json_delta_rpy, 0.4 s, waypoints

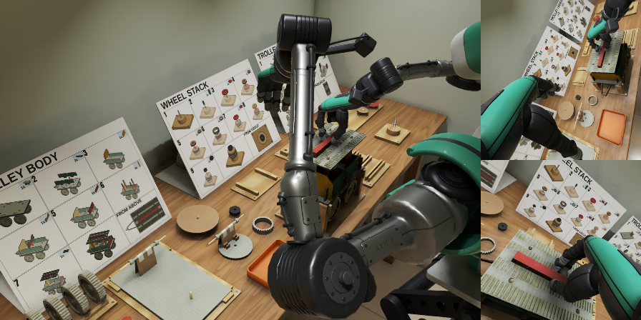R 451 33 218, 1 4 -100, 98 22 2, 10, tips 15 32 125, 24 56 126, 7 57 125, -10 43 56, -21 41 52. L 321 310 414, 0 0 -100, -87 50 0, 96, tips 15 12 123, 21 -106 124, 4 -106 125, -13 -107 122, -28 -104 102. Base. Camera -204 829 812, 66 -51 -55, -61 -79 1

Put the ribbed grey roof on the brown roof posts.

{"right": {"position": {"x": -0.2, "y": -0.2, "z": -2.5}, "grip": 0.00, "thumb": {"thumb_x": 0.0, "thumb_y": -0.9, "thumb_z": 0.0}, "index": {"index_x": 0.0, "index_y": -1.0, "index_z": 0.0}, "middle": {"middle_x": 0.0, "middle_y": -1.0, "middle_z": 0.0}, "ring": {"ring_x": -0.2, "ring_y": -0.1, "ring_z": -0.5}, "little": {"little_x": 0.0, "little_y": 0.7, "little_z": -0.3}}, "left": {"position": {"x": 0.0, "y": 0.1, "z": 0.0}}, "base": {"forward": 0.2, "left": 0.1, "turn_left": 0.0}}
